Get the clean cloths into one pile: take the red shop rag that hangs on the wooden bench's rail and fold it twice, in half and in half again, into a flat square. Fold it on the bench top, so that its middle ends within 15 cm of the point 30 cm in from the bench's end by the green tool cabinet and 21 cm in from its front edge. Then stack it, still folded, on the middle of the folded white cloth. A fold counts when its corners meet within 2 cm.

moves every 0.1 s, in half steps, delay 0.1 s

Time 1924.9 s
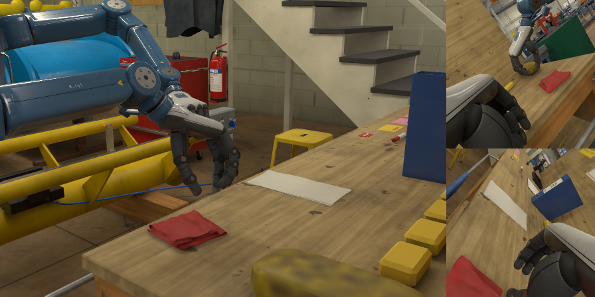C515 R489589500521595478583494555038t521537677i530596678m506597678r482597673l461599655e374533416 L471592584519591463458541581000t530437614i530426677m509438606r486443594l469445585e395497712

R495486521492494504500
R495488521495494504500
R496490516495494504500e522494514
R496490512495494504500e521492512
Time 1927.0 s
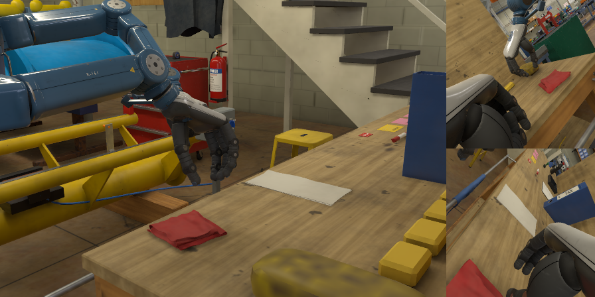C515 R488587506518594471578504562038t521537677i530596678m506597678r482597673l461599655e382531421 L471592584519591463458542581000t530437614i530426677m509438606r486443594l469445585e395497712

R492564497
R492572497
R492568497
R493556500
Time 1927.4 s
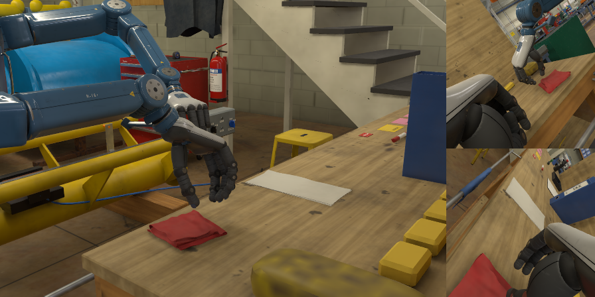C515 R487602505517594471578505562038t521537677i530596678m506597678r482597673l461599655e380535420 L471592584519591463458541581000t530437614i530426677m509438606r486443594l469445585e395497712

R494542501
R496528502
R496522502
R497514500
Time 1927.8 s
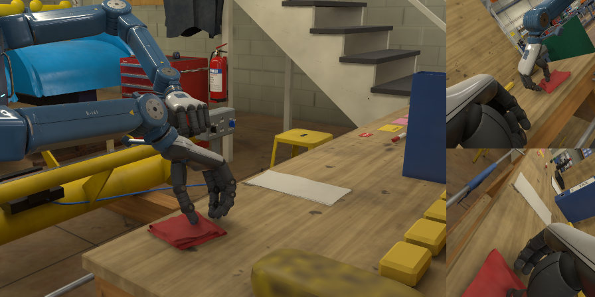C515 R486611504518594471578505562038t521537677i530596678m506597678r482597673l461599655e379539421 L471592584519591463458541581000t530437614i530426677m509438606r486443594l469445585e395497712

R497506500
R497506500
R497506500500500500500i501501501
Ri501502501
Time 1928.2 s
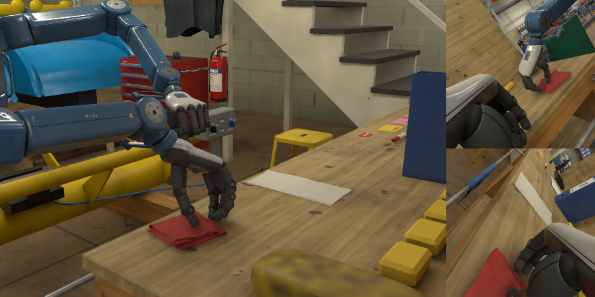C515 R486612505519594471578503562038t521537677i529594677m506597678r482597673l461599655e379540421 L471592584519591463458542581000t530437614i530426677m509438606r486443594l469445585e395498712

Ri501503501
Rt500503500i500500501m500497500r500498500l500498500
R494506498t500506500i500496501m500494500r500495500l500495500
R492506497i500496500
R492506494t500506500i500493500m500494500r500495500l500495500
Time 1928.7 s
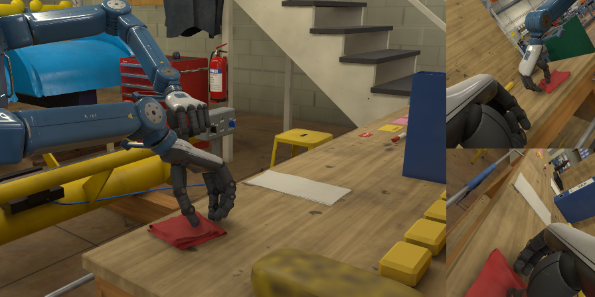C515 R486612505519594472578503562033t521539677i529594678m506594678r482595673l461597655e379540420 L471592584519591463458541581000t530437614i530426677m509438606r486443594l469445585e395498712

R490506493t500505500i500491499m500494500r500495500l500495500
R490506493t500505500m500494500r500495500l500495500
R489506495t500505500i501492500m500494500r500495500l500495500
R491506496t500505500i501494500m500494500r500495500l500495500
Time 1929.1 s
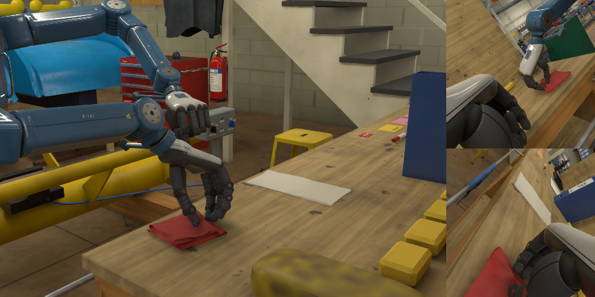C515 R486612504519594472578503562019t521546677i529587678m506586678r482588673l461591655e378539420 L471592584519591463458542581000t530437614i530426677m509438606r486443594l469445585e395498712

R491506496t500505500i501493500m500494500r500495500l500495500
R488508496t500505500i500491499m500494500r500495500l500495500
R488508496t500505500i500492499m500494500r500495500l500495500
R489508495t500506500i500491499m500494500r500495500l500495500
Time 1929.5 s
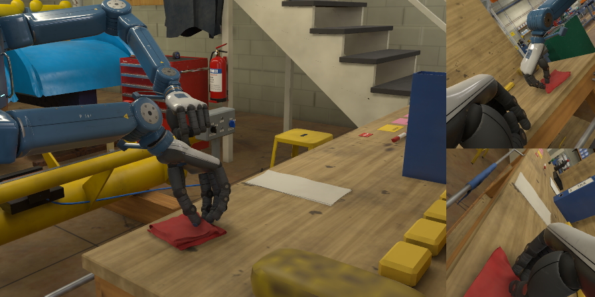C515 R485612503519594472578503562007t521552677i530581679m506579679r482582673l461585655e377539419 L471592584519591463458542581000t530437614i530426677m509438606r486443594l469445585e395498712

R490506493t500506499i500492499m500494499r500495500l500495500e503494500
R490506493t500506499i500493499m500494499r500495500l501495500
R491506496t500507499i500493498r500495500l501495500
R492506497t500506498i500495498m500499499r500494500l500495500
